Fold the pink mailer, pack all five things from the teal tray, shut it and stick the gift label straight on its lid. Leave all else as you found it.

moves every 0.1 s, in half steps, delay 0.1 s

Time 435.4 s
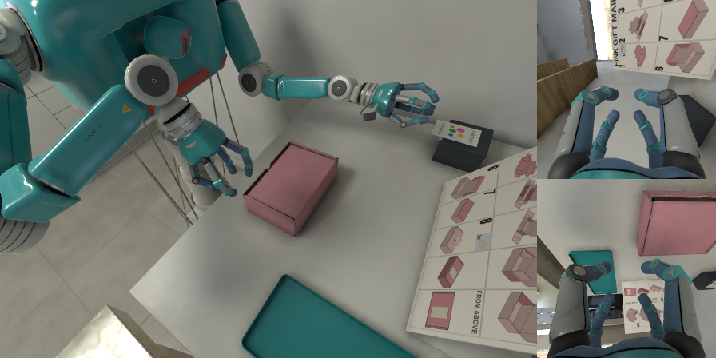C550 R473592330539591483591465522057t500465623i535500623m500535623r465500623e398564296 L585598378581500441459571443034t500524623i523500623m500477623r476500623e479603446

R499538501e500542500 L499538501e500542500
R499538501e500544500 L499538501e501542501
R499536501e503542500 L499536501e500542500
R499536501e503542500 L499534501e500542500
R499538499e500542500 L500536500e500542500
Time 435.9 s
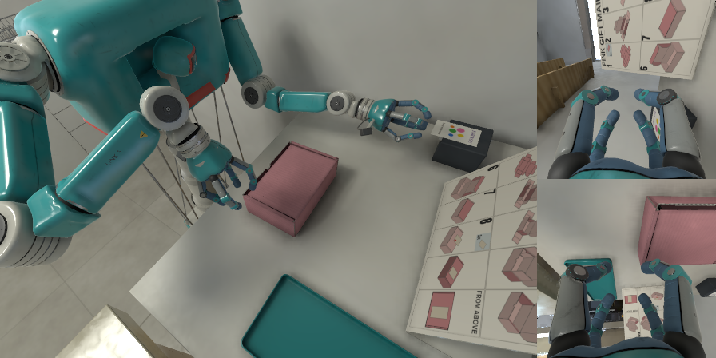C550 R473604330539591483591465522057t500465623i535500623m500535623r465500623e398576296 L585610378581500442459571443034t500524623i523500623m500477623r476500623e480615447

R499536501e501544499 L500536500e501542499
R499538501e503544500 L499538501e500544500
R499538501e503544500 L499538501e500544500
R499538501e501544499 L499538501e500544500
R500532500e504540499 L499530501e500542497
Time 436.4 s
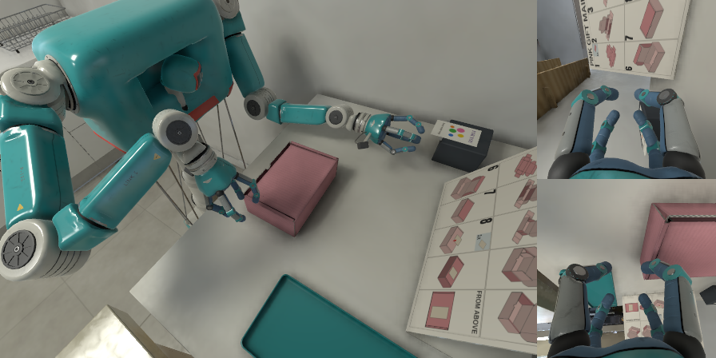C550 R473615330539591483591465522057t500465623i535500623m500535623r465500623e398588296 L585621378581500441459571443034t500524623i523500623m500477623r476500623e480627447

R500522500e506536497 L499522501e499540496
R499510501e504522499 L499510501e499524496
hold
R499496501
hold
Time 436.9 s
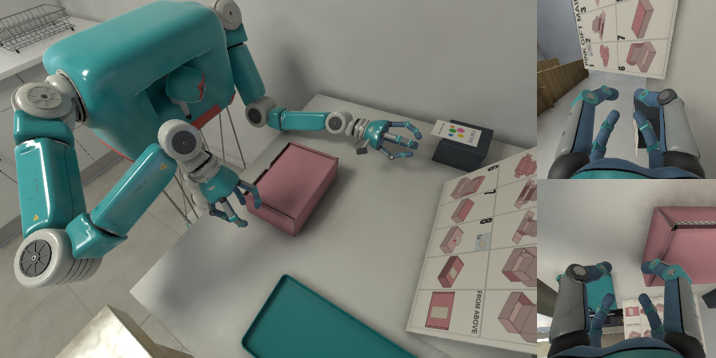C550 R473620330539590483591465522057t500465623i535500623m500535623r465500623e399595296 L585626378581500442459571443034t500524623i523500623m500477623r476500623e479635446

hold
hold
L506500513
L516504529
L526506544
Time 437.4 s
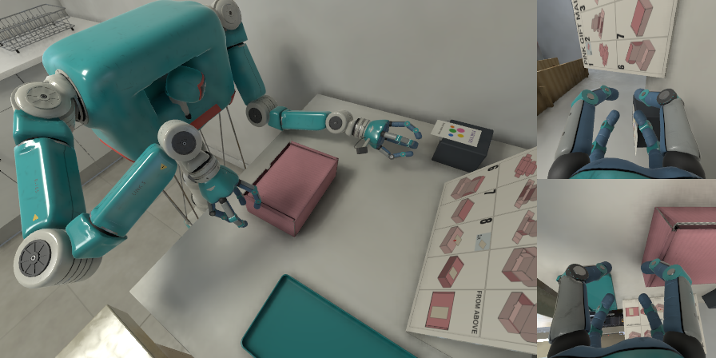C550 R473620330539591483591465522057t500465623i535500623m500535623r465500623e399595296 L586626380581500442459571443034t500524623i523500623m500477623r476500623e480635447

L530508551
L531508555
L531506555
L530508554
L527508551
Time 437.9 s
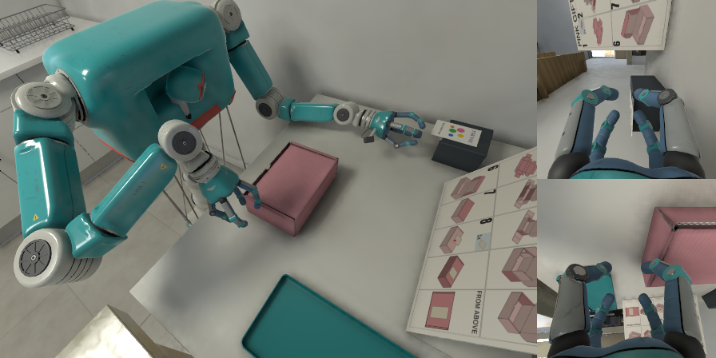C550 R473620330539591483591465522057t500465623i535500623m500535623r465500623e399595296 L595629394581500442459571443034t500524623i523500623m500477623r476500623e488636460

L517504530499500499500
L505498512
hold
hold
L518500519
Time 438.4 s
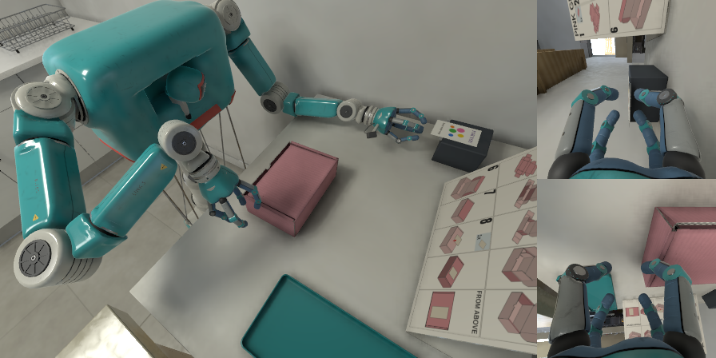C550 R473620330539591483591465522057t500465623i535500623m500535623r465500623e399595296 L598630399581499441459571442034t500524623i523500623m500477623r476500623e492636468

L535502536
L535502530
L526500514
L513496502
hold
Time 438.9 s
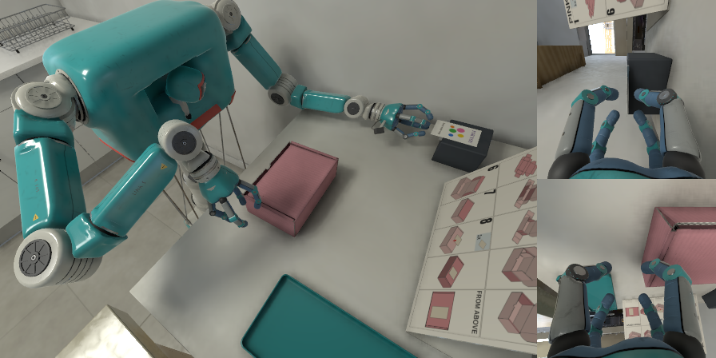C550 R473620330539591483591465522057t500465623i535500623m500535623r465500623e399595296 L605632405581499442459571442034t500524623i523500623m500477623r476500623e500632474

hold
L499496501i499500500r501500500
L501498499t500496499i493500498m500506498r506500498
L507498496t500498500i498500500m500502500r502500500
L509496495t500495498i492500497m500507497r507500497
L507496493t500498501i500500501m500501501r501500501
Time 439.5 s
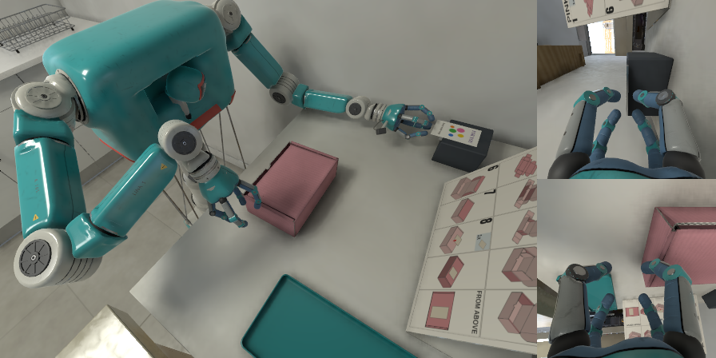C550 R473620330539591483591465522057t500465623i535500623m500535623r465500623e399595296 L606632404581499442459571442028t500521623i520500623m500480622r479500622e501631474

L507496493t500495498i492500497m500507497r507500497
L509498495t500500501i502500501m500499501r499500501
L507496496t500496499i493500498m500506498r506500498
L507496496t500500501i502500502m500499502r499500502
L509498495t500496498i494500498m500506498r506500498
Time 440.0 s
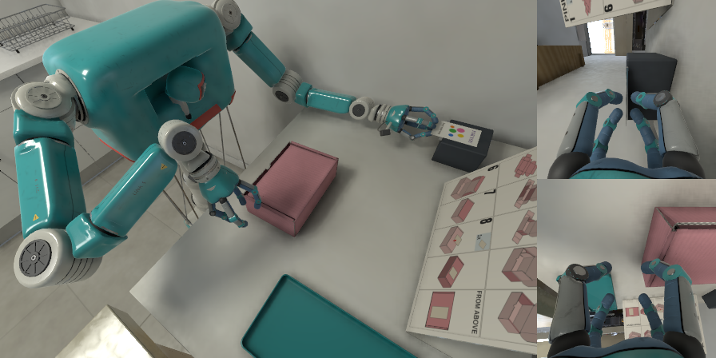C550 R473620330539591483591465522057t500465623i535500623m500535623r465500623e399595296 L609632402581499442459571442018t500517622i515500621m500485621r485500621e505628473

L510498496t500501501i503500502m500497502r498500502
L506496497
L501496499m500496502
Lr498500501
Li501500500
hold
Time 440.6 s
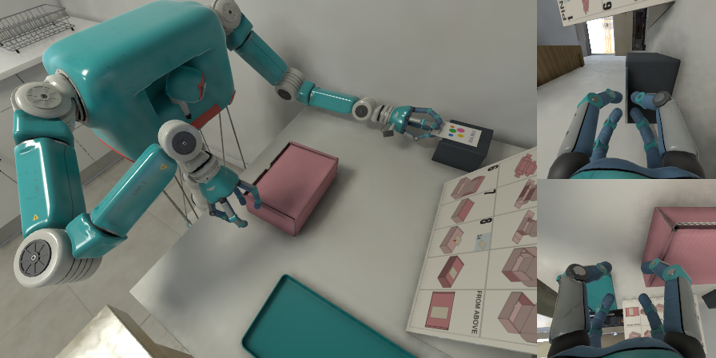C550 R473620330539591483591465522057t500465623i535500623m500535623r465500623e399595296 L611632401581499442459571442022t500518623i517500623m500482623r483500623e507626472

Lt500495500i495500500m500505500r505500500
hold
Lt500495500i495500500m500505500r505500500
Lt500495500i494500500m500505500r506500500
Lt500495500i494500500m500505500r506500500
Lt500495500i494500500m500505500r506500500
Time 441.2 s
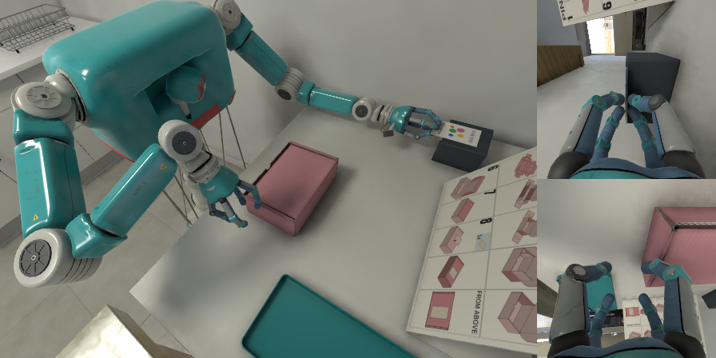C550 R473620330539591483591465522057t500465623i535500623m500535623r465500623e399595296 L611632401581499442459571442010t500511623i511500624m500488623r489500624e507627472

Lt500495500i498500499m500506500r506500499
Lt500495500m500506499r506500499
Lt500497499i496500498m500503498r503500498
Lt500495497i490500496m500509495r509500495
Lt500491494i484500492m500514491r515500491
Lt500488492i481500489m500518489r518500488
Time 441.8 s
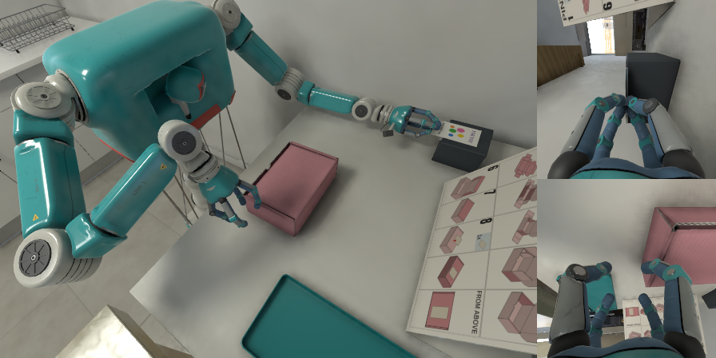C550 R473620330539591483591465522057t500465623i535500623m500535623r465500623e399595296 L611632401581499442459571442002t500507624i508500624m500492624r493500624e507627472

hold
Lt500482488i474500481m500525482r526500480
L499494501t500476480i465500468m500533469r535500467
Lt500475480i465500467m500534469
L497492503
Li466500468m500532470
hold
